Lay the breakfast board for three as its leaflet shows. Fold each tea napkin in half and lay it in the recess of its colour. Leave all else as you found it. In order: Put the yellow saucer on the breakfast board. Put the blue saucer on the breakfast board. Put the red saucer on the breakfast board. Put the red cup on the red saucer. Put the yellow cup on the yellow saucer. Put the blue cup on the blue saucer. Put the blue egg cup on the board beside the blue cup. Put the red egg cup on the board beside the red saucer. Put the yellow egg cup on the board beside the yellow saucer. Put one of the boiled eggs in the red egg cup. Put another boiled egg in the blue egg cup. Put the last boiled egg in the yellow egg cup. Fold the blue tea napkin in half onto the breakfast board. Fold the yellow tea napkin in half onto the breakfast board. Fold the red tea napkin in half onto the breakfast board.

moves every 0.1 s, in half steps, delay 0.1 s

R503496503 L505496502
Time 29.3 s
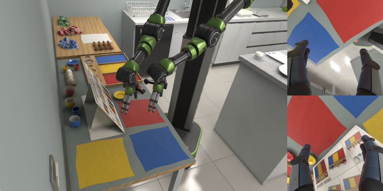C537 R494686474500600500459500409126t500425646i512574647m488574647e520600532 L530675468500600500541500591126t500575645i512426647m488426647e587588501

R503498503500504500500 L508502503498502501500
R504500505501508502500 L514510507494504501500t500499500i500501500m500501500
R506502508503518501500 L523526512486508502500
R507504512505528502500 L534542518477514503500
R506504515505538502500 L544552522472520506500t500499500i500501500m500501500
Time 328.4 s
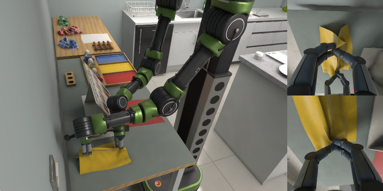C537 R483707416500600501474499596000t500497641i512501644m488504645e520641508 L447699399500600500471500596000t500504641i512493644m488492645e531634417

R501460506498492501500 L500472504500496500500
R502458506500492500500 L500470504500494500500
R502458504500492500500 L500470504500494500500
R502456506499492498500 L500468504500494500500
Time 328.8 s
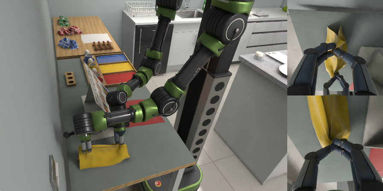C537 R483701417500600501469499595000t500497641i512501644m488504645e520642509 L447694399500600500468500595000t500504641i512493644m488492645e532635418

R501456506499492498500 L498468505500494500500
R502454506499492498500 L498468505500494500500
R502454506500492500500 L498468505500494500500
R505452507500492500500 L500466504500494500500
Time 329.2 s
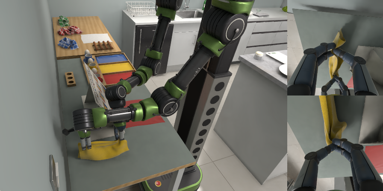C537 R483695417500600500466500594000t500497641i512501644m488504645e520642509 L446690400500600500465500594000t500504641i512493644m488492645e532635418

R504452509500490500500 L500466504500494500500
R502450510500490500500 L501466506500492500500
R499450509500492500500 L499466507500492500500
R499452507500492500500 L499466507500492500500
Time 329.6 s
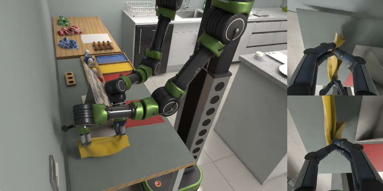C537 R483687418500600500461500592000t500497641i512501644m488504645e520642509 L446685400500600500461500592000t500504641i512493644m488492645e532635418

R501456506500494500500 L500470504500494500500
R502466506500494500500 L500476504
R502476504t500513493 L501484502500496500500
hold
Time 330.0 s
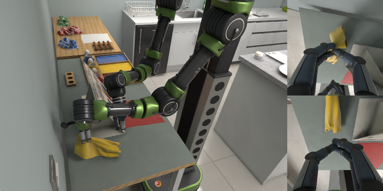C537 R483680419500600500457500590000t500498640i512501644m488501644e519641508 L445680401500600500458500591000t500504641i512493644m488492645e532635419

hold
Rt500513493
hold
hold
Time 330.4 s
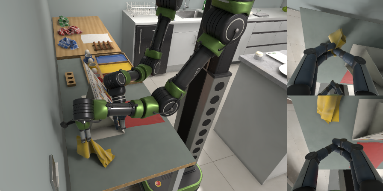C537 R483679419500600500457500590000t500498640i512501644m488501644e519641508 L445680401500600501458500591000t500504641i512493644m488492645e532635419

hold
hold
hold
hold
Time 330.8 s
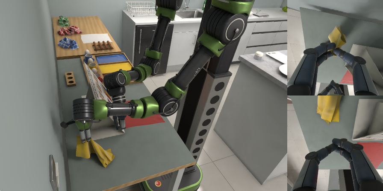C537 R483679419500600500457500590000t500498640i512501644m488501644e519641508 L445680401500600501458500591000t500504641i512493644m488492645e532635419

hold
hold
hold
hold
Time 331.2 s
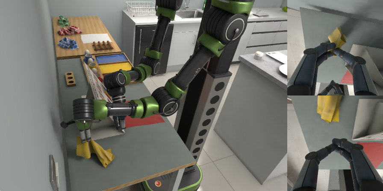C537 R483679419500600500457500590000t500498640i512501644m488501644e519641508 L445680401500600501458500591000t500504641i512493644m488492645e532635419

hold
hold
hold
hold
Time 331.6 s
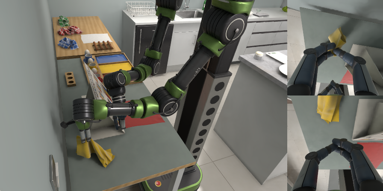C537 R483679419500600500457500590000t500498640i512501644m488501644e519641508 L445680401500600501458500591000t500504641i512493644m488492645e532635419

hold
hold
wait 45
R505494511500502500500 L507492506496502502500
R508488523500504500500t500511494i500489495m500489494 L513484510495504504500
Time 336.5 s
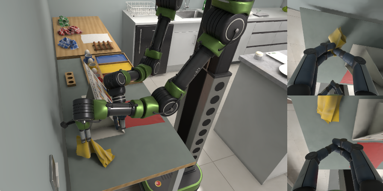C537 R483679419500600500457500590000t500498640i512501644m488501644e519641508 L445680401500600500458500591000t500504641i512493644m488492645e532635419

R512482543500508500500t500506497i500494497m500494496 L523472518494508511500
R516478558500514500500t500496502i500503500m500504500 L532462523494510516500
R517472571500518500500t500486505i500513502m500513502 L540452528493512518500
R521468578500520500500t500489504i500510502m500510502 L546448530493514518500
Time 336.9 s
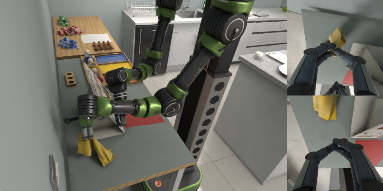C537 R485677425500600500462500592000t500496641i512504644m488504645e522644515 L449676403494600497461500592000t500504641i512493644m488492645e538639422

R517466580500520500500t500485503i500514502m500514502 L548446531492516521500
R512464578500518500500t500494501i500506501m500506501 L550446531492516523500
R506462576502518499500t500491500i500510500m500510500 L553446532491516525500
R502458575502518499500t500496500i500504500m500504500 L555448533492516527500
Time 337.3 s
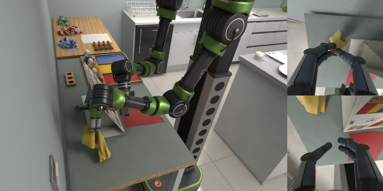C537 R487671438500600499472501596017t500482645i512517646m488517647e527647524 L456667408481598494470500595000t500504641i512493644m488492645e548644426

R501456574502518499500t500492500i500508500m500508500 L559452536492518532500
R497454575500518500500t500496500i500504500m500504500 L561456541491520534500
R495454574503516501500t500492500i500508500m500508500 L565460544492520538500
R493452575503516501500t500496500i500504500m500504500 L567462545493520540500
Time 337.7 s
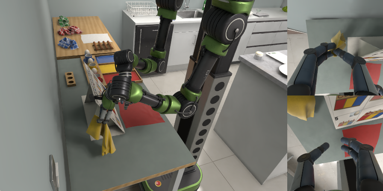C537 R487665449500600499481501598031t500475645i512523646m488523647e529648529 L464660413465593492478500598000t500504641i512493644m488492645e558647430

R492454573502516499500t500493500i500507500m500507500 L567466543495520539500
R494458572500516500500t500496500i500504500m500504500 L564468542494518537500
R497466558500514500500t500495500i500505500m500505500 L551474532496514530500
R498476542 L539482525497510523500
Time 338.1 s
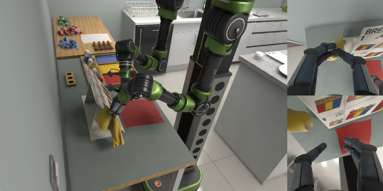C537 R486657462500600499491501600045t500468645i512530647m488530647e532649534 L475653420443582494490500600000t500504641i512494644m488492645e579649439

R500486524 L521488513499506513500
R500494511502502499500
L503498501
hold
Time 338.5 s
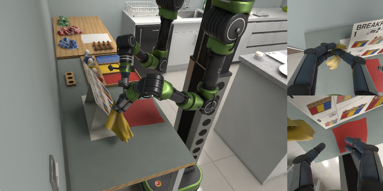C537 R485654466500600500494500600049t500466645i512533646m488533647e532649535 L478651423436577496494500600000t500504641i512494644m488492645e584649441

hold
hold
hold
hold
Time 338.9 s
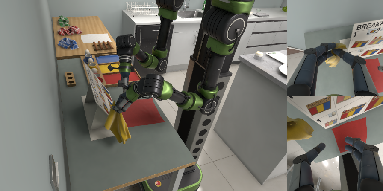C537 R485654466501600500494500600050t500466645i512533646m488533647e532649535 L478651423436577496494500600000t500504641i512494644m488492645e584649441

L503500501
hold
R503498501
hold
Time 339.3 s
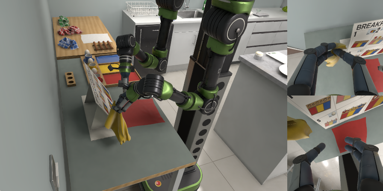C537 R485654466501600500494500600050t500466645i512533646m488533647e532649535 L479651423436577496494500600000t500504641i512494644m488492645e584649441

hold
R503500501
hold
hold
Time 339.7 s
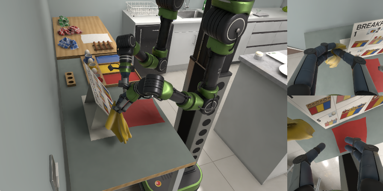C537 R485654466501600500494500600050t500466645i512533646m488533647e532649535 L479651423436577496494500600000t500504641i512494644m488492645e584649441

B498500500
B490500500
L503498503 B476499500
B462499500
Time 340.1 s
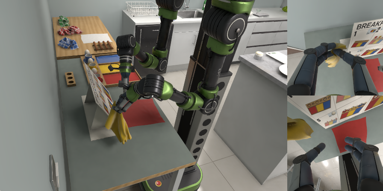C537 R487655466501600500494500600050t500466645i512533646m488533647e536649536 L480652423437577496494500600000t500504641i512494644m488492645e588649443

B450499500
B441499501
B436498501
B435498501
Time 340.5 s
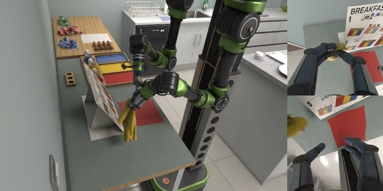C537 R508654475500600500494500600050t500466645i512533646m488533647e558649545 L501651432436577495493500600000t500504641i512494644m488492645e610649452

B438498500
B444498500
B453499500
B464499501
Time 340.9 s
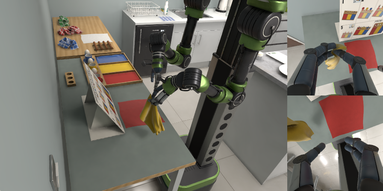C537 R531654485500600500494500600050t500466645i512533646m488533647e579649554 L524651441436577495493500600000t500504641i512494644m488492645e631649461

B477500500
hold
hold
hold
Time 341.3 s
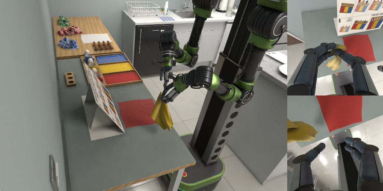C537 R539654488500600500494500600050t500466645i512533646m488533647e585649556 L533651445436577495493501600000t500504641i512494644m488492645e637649463

hold
hold
hold
hold
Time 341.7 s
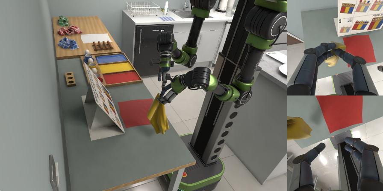C537 R537654487501600500494500600050t500466645i512533646m488533647e584649556 L531652444436577496493500600000t500504641i512494644m488492645e636649463

hold
hold
hold
hold
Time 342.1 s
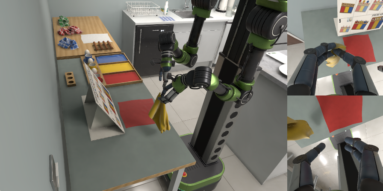C537 R538654487501600500494500600050t500466645i512533646m488533647e584649556 L531651444436577495493500600000t500504641i512494644m488492645e636649463

hold
hold
hold
hold
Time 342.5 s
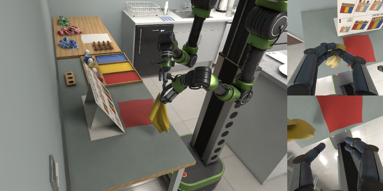C537 R538654487501600500494500600050t500466645i512533646m488533647e584649556 L531651444436577495493500600000t500504641i512494644m488492645e636649463

hold
hold
hold
hold
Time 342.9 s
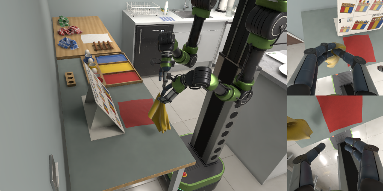C537 R538654487501600500494500600050t500466645i512533646m488533647e584649556 L531651444436577496493500600000t500504641i512494644m488492645e636649463

hold
hold
hold
hold
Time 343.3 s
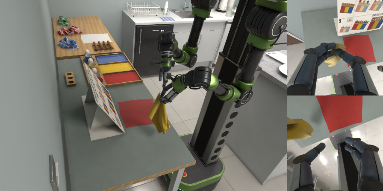C537 R538654487501600500494500600050t500466645i512533646m488533647e584649556 L531651444436577495493500600000t500504641i512494644m488492645e636649463

hold
hold
hold
hold
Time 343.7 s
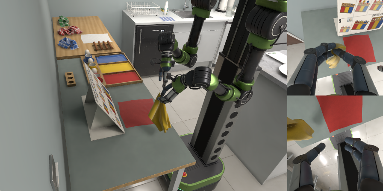C537 R538654487501600500494500600050t500466645i512533646m488533647e584649556 L531651444436577496493500600000t500504641i512494644m488492645e636649463

hold
hold
hold
hold
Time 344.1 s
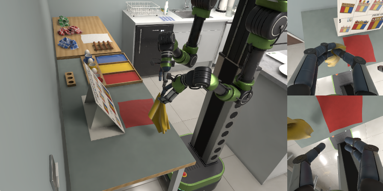C537 R538654487501600500494500600050t500466645i512533646m488533647e584649556 L531651444436577496493500600000t500504641i512494644m488492645e636649463

hold
hold
hold
hold
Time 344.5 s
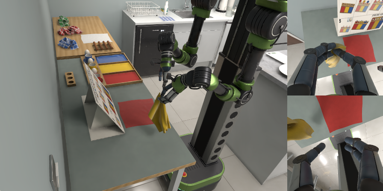C537 R538654487501600500494500600050t500466645i512533646m488533647e584649556 L531651444436577495493500600000t500504641i512494644m488492645e636649463

hold
hold
hold
hold
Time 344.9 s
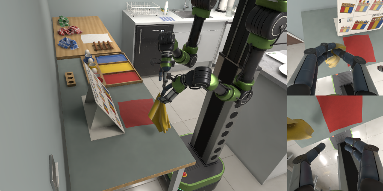C537 R538654487501600500494500600050t500466645i512533646m488533647e584649556 L531651444436577495493500600000t500504641i512494644m488492645e636649463

hold
hold
hold
hold
hold
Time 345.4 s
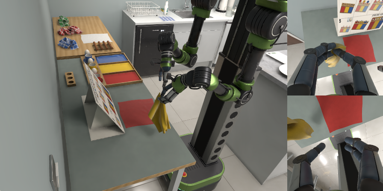C537 R538654487501600500494500600050t500466645i512533646m488533647e584649556 L531651444436577496493500600000t500504641i512494644m488492645e636649463

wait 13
R502500499500498504500
R503504497499494509500t500501500i500499500m500499500
R505508491497488519500i500499500m500499500
R505512487497484528500
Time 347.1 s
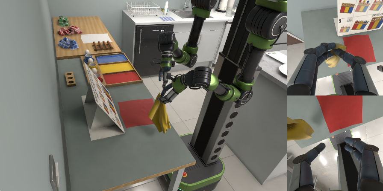C537 R538655487498600500493500600049t500466645i512532646m488532647e585649557 L531651444436577495493500600000t500504641i512494644m488492645e636649463

R506514484495480535500
R505516482494478537500t500501500m500499500
R503516481492476538500
R502518480491476539500
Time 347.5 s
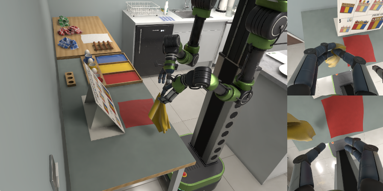C537 R538657484480598496481500598048t500467645i512532646m488532647e590649562 L531651444436577496493500600000t500504641i512494644m488492645e636649463

R503518481489476540500
R503520481488478538500
R504518483487478536500t500501500i500499500
R503518481485478537500
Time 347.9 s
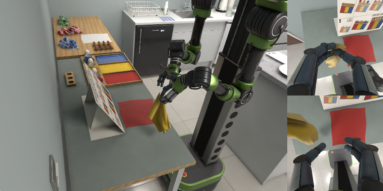C537 R538660480460591487469500595047t500467645i512532646m488531647e595649571 L531651444436577496493500600000t500504641i512494644m488492645e636649463

R503518481484476538500t500504499i500497499m500497499
R503518481483476536500t500500501i500500501m500499500
R504518483483476536500t500503500i500498500m500497500
R504518483480476535500t500500501i500500501m500500501
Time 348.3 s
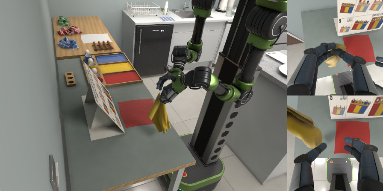C537 R537663476445579473456500590044t500469645i512531647m488530646e600647580 L531651444436577496493500600000t500504641i512494644m488492645e636649463

R502520484480476535500i500499500
R499520483477476534500
R501520482477476534500
R501518482477478532500i500499500m500499500
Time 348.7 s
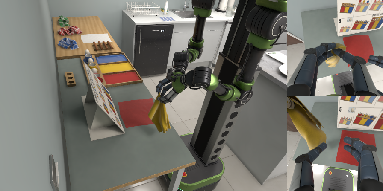C537 R537666473436564457444500583043t500470646i512530647m488530647e604645587 L531651444436577495493500600000t500504641i512494644m488492645e636649463

R504518483477478532500
R502520484474478531500t500501500i500499500
R502522484473476529500
R499522483473476529500i500499500m500499500
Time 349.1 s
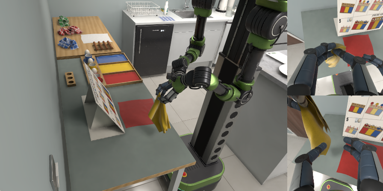C537 R537669469433545441434500575042t500470646i512529647m488529647e607644590 L531651444436577495493500600000t500504641i512494644m488492645e636649463

R499520483472478527500
R499518483472480527500
R499512487476484521500
R499508492483488516500
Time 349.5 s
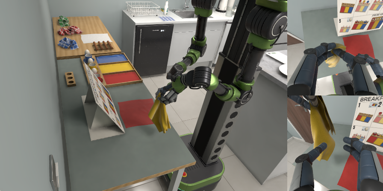C537 R537672466436526428425500566041t500470646i512529647m488528647e609644588 L531651444436577495493500600000t500504641i512494644m488492645e636649463

R500502496489492509500
hold
hold
hold
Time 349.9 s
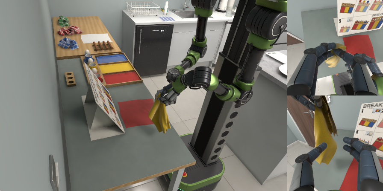C537 R537673465438518424422501563041t500470646i512528647m488528647e609645586 L531651444436577495493500600000t500504641i512494644m488492645e636649463

hold
R498496496t500501500i500499500m500499500
R493494490
R487492480t500505499i500497499m500496499
R480490474t500503500i500497500
